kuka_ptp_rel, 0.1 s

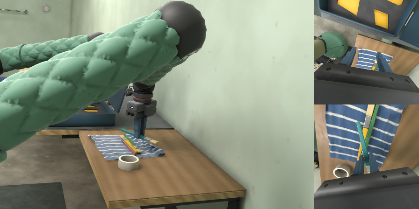R joints 120 2 -115 92 -59 67 139, 695 249 65, 0 0 -100, 88 47 0, 16. L joints 102 77 -83 121 101 -106 -45, 590 469 141, 0 0 -100, 100 0 0, 59. Torso joints 481. Camera 215 -846 476, 43 87 -24, 90 -41 11

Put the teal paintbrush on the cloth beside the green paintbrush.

R: PTP_REL {A1 0.37, A2 -0.86, A3 -0.45, A4 -0.45, A5 0.78, A6 -0.45, A7 4.09}
R: GRIP(13.3)
